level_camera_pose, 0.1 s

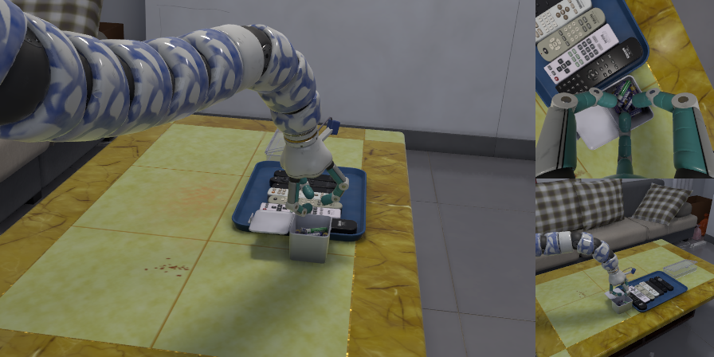R 107 502 1163, 23 93 29, 38 18 -91, 25, tips 0 -20 132, 17 10 133, -18 10 133. Camera 594, 1 36 93, 100 -4 0
R527625541523593529538518409025t500500500i500500500m500500500

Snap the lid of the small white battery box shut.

R525625540524593530541518411038t500488501i511506500m490506500
